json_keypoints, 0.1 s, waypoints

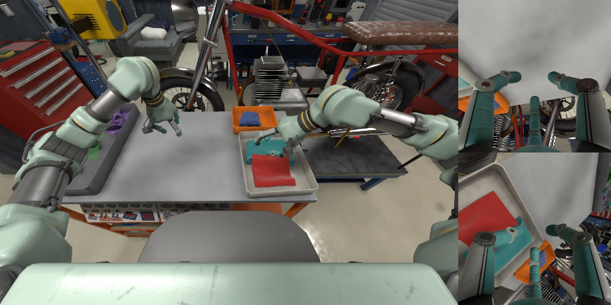R 453 -131 1080, 21 53 -82, 76 44 48, 44, tips 0 -30 146, 26 15 146, -26 15 146. L 546 219 1070, 20 -3 -98, -26 96 -8, 52, tips 0 34 146, 29 -17 147, -29 -17 147. Base. Head 0 52. Camera 101 -5 1487, 61 0 -79, 0 -100 0
{"right": {"points": [428.2, -195.1, 1178.2, 428.9, -145.3, 1064.4, 477.5, -116.9, 1095.2], "thumb": [0.0, -29.9, 146.5], "index": [26.2, 14.9, 146.4], "middle": [-26.0, 15.3, 146.4]}, "left": {"points": [521.4, 222.3, 1187.1, 536.5, 253.4, 1066.7, 555.3, 184.5, 1072.6], "thumb": [0.0, 33.8, 146.3], "index": [29.1, -17.1, 146.5], "middle": [-29.5, -16.7, 146.6]}, "base": [0.0, 0.0, 0.000], "head": [0.000, 0.907]}

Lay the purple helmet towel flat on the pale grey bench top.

{"right": {"points": [428.6, -195.2, 1177.5, 429.4, -145.0, 1063.9, 477.9, -116.8, 1094.7], "thumb": [0.0, -30.0, 146.4], "index": [26.4, 14.9, 146.3], "middle": [-26.1, 15.4, 146.3]}, "left": {"points": [521.8, 223.3, 1186.6, 536.9, 253.7, 1066.0, 555.9, 184.9, 1072.4], "index": [29.1, -17.3, 146.5], "middle": [-29.6, -16.6, 146.5]}, "base": [3.2, 25.3, 0.000]}
